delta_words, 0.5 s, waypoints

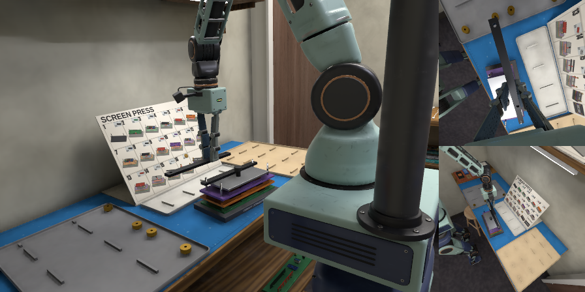R -40 266 857, 0 100 0, -71 0 70, 19. Base. Camera 430, -1 28 96, 100 5 0

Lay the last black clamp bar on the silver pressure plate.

R right 110 down 9 away 24 cw 1 close 19 B500500500
